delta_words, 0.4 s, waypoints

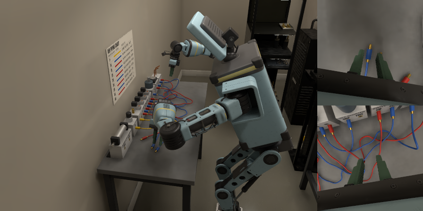R 65 727 1806, -17 98 4, 22 0 98, 28. L -41 865 1157, -20 91 -38, -88 1 48, 28. Base. Camera 916, -2 48 88, 100 4 0

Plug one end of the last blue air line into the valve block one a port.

R left 1 near 1 tipaway 0 L right 1 down 33 tipaway 1 ccw 1 B500500500
